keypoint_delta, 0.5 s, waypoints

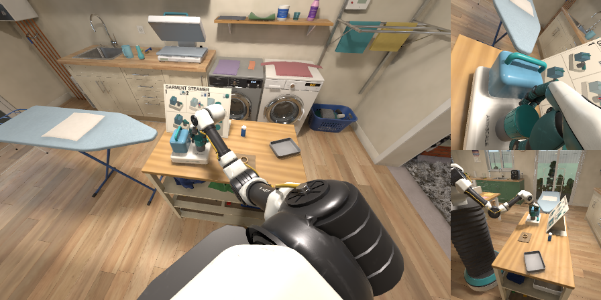R -139 564 559, 0 100 0, -81 1 58, 58, tips 15 10 124, 24 83 126, 6 83 126, -10 40 65, -22 40 59. Base. Head -38 49. Camera 696, 0 76 65, 100 0 0

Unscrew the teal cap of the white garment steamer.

R499501501424500474574499528t500500500i500500500m500500500r500500500l501500501 B500500500
